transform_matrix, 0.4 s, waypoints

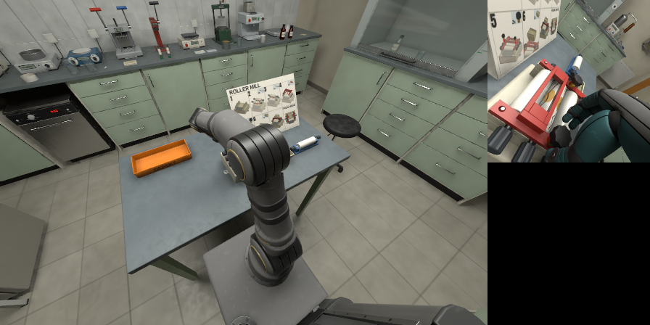R 450 -81 143, 1 0 -100, -18 -98 -1, 38, tips 13 14 105, 17 65 105, 4 65 106. Base. Head -29 50. Camera 7 121 642, 56 -32 -76, -49 -87 0
matrix: 0.984 -0.178 0.008 0.450 -0.178 -0.984 0.004 -0.081 0.007 -0.005 -1.000 0.143; gripper: 0.038; thumb: 0.013 0.014 0.105; index: 0.017 0.065 0.105; middle: 0.004 0.065 0.106
base: 0.000 0.000 0.000
head: -0.511 0.869

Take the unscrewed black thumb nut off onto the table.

matrix: 0.533 -0.846 -0.002 0.449 -0.846 -0.533 0.004 -0.080 -0.004 -0.001 -1.000 0.143; gripper: 0.020; thumb: 0.013 0.026 0.105; index: 0.017 0.054 0.105; middle: 0.004 0.054 0.106
head: -0.510 0.868
